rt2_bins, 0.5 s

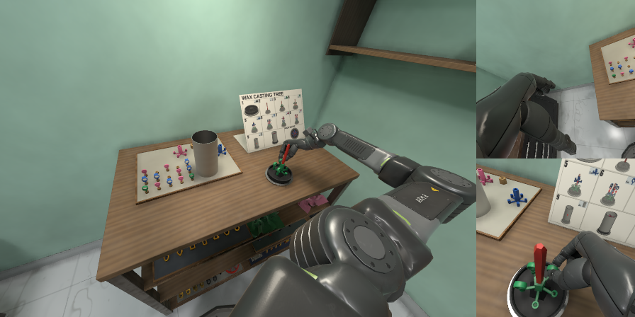R 288 -633 72, 15 43 -89, 91 -41 -5, 0, tips 15 41 124, 17 51 125, 7 45 63, -10 43 56, -22 42 50. L 367 50 510, 0 1 -100, -100 0 0, 96, tips 15 12 123, 21 -106 124, 4 -106 125, -13 -107 122, -28 -104 102. Head -49 37. Camera 96 -68 530, 48 -60 -64, -75 -66 6

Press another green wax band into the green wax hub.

0 127 127 126 128 128 128 255 128 128 128 128 128 128 128 128 128 128 128 128 128 128 128 128 128 128 128 128 128 0 128 128 128 128 128 128 128 128 128 128 128 128 128 128 128 128 128
